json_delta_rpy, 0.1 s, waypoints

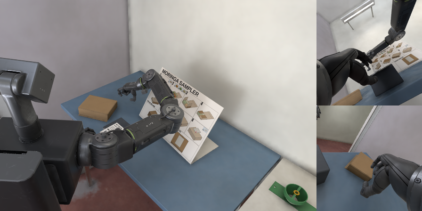R 574 -204 925, -4 29 -96, 27 93 27, 28, tips 13 11 90, 13 68 91, 5 37 63, -8 34 56, -18 33 50. L 313 -85 885, 45 -80 -39, -29 29 -91, 39, tips 12 -13 104, 20 -65 105, 5 -65 105, -8 -34 55, -18 -33 50. Base. Camera -468 -378 1709, 79 0 -62, 3 -100 4

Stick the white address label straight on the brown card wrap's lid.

{"right": {"grip": 0.36, "thumb": {"thumb_x": -0.4, "thumb_y": -0.2, "thumb_z": 0.0}, "index": {"index_x": 0.2, "index_y": 0.5, "index_z": -0.1}, "middle": {"middle_x": 0.0, "middle_y": 0.0, "middle_z": 0.1}, "ring": {"ring_x": 0.0, "ring_y": 0.0, "ring_z": 0.1}, "little": {"little_x": 0.2, "little_y": 0.0, "little_z": 0.7}}, "left": {"position": {"x": 14.5, "y": -20.6, "z": -5.5}, "rotation": {"roll": 0.0, "pitch": -0.1, "yaw": 0.0}, "grip": 0.40, "thumb": {"thumb_x": 1.0, "thumb_y": -7.0, "thumb_z": 0.0}, "index": {"index_x": 0.0, "index_y": 3.0, "index_z": 0.0}, "middle": {"middle_x": 0.0, "middle_y": 3.0, "middle_z": 0.0}, "ring": {"ring_x": 0.0, "ring_y": 0.0, "ring_z": -1.0}, "little": {"little_x": 0.2, "little_y": 0.0, "little_z": -0.8}}, "base": {"forward": 0.1, "left": 0.0, "turn_left": 0.0}}
